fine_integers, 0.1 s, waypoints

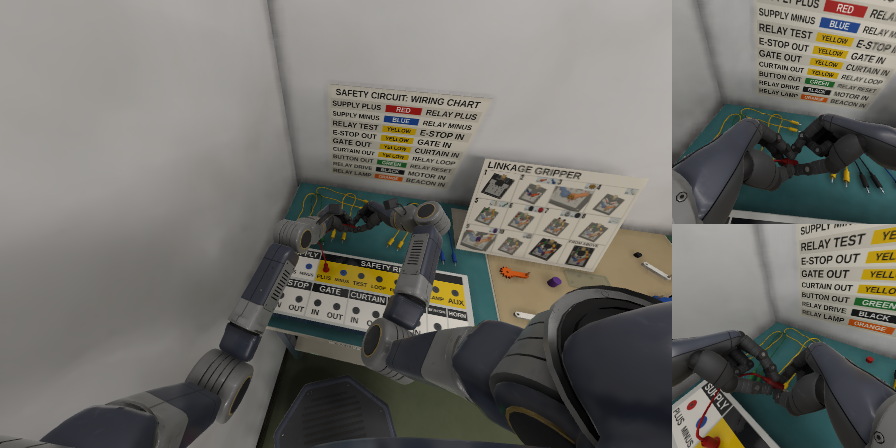R 544 -162 119, 3 68 -73, 100 -5 -1, 2, tips 15 35 124, 16 59 126, 7 45 63, -10 42 56, -22 42 51. L 544 -139 128, -2 -69 -72, -100 3 0, 3, tips 15 -37 124, 24 -55 126, 6 -55 125, -10 -42 56, -22 -42 51. Base. Head -11 52. Camera 108 -15 708, 61 -12 -78, -19 -98 0
54395,-16226,11926,-18298,-17455,-7134,200,1532,3537,12439,1575,5949,12604,670,4525,6262,-1032,4217,5596,-2194,4188,5097,54385,-13913,12776,17443,-18017,7002,290,1480,-3682,12435,2390,-5458,12574,579,-5485,12504,-1020,-4191,5618,-2193,-4202,5088,0,0,0,-1920,8990

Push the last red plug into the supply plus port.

54362,-16234,11921,-18297,-17455,-7134,245,1535,3377,12417,1564,5994,12579,667,4523,6247,-972,4121,5658,-2132,4126,5105,54389,-13961,12791,17449,-18021,7001,0,1639,-5507,11763,2204,-4546,12176,518,-4693,12095,-962,-4135,5639,-2162,-4217,5034,28,45,5,-1904,8981
